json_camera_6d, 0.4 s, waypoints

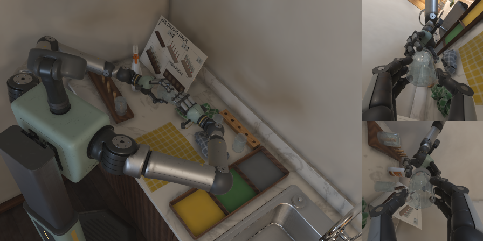R -15 -93 1618, -71 -60 38, -1 -53 -85, 51, tips 0 -38 145, 23 23 147, 0 30 146, -23 21 146. L -65 -120 1642, 88 43 -17, -32 83 45, 53, tips 0 34 145, 23 -29 146, 0 -36 146, -23 -27 147. Base. Camera 2320, 8 -64 -76
{"right": {"position": [-0.015, -0.093, 1.618], "rotation": [-0.708, 0.604, -0.367, -0.007, -0.525, -0.851], "gripper": 0.051, "thumb": [0.000, -0.038, 0.145], "index": [0.023, 0.023, 0.147], "middle": [0.000, 0.030, 0.146], "ring": [-0.023, 0.021, 0.146]}, "left": {"position": [-0.065, -0.120, 1.642], "rotation": [-0.340, 0.342, -0.876, -0.320, 0.834, 0.449], "gripper": 0.053, "thumb": [0.000, 0.034, 0.145], "index": [0.023, -0.029, 0.146], "middle": [0.000, -0.036, 0.146], "ring": [-0.023, -0.027, 0.147]}, "base": [0.000, 0.000, 0.000]}

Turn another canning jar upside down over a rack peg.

{"right": {"position": [-0.015, -0.093, 1.619], "rotation": [-0.708, 0.603, -0.367, -0.006, -0.524, -0.852], "gripper": 0.065, "thumb": [0.000, -0.048, 0.145], "index": [0.023, 0.034, 0.147], "middle": [0.000, 0.038, 0.147], "ring": [-0.023, 0.031, 0.147]}, "left": {"position": [-0.065, -0.120, 1.642], "rotation": [-0.340, 0.342, -0.876, -0.319, 0.834, 0.449], "gripper": 0.038, "thumb": [0.000, 0.021, 0.142], "index": [0.023, -0.021, 0.145], "middle": [0.000, -0.029, 0.145], "ring": [-0.023, -0.020, 0.145]}, "base": [0.000, 0.000, -0.001]}
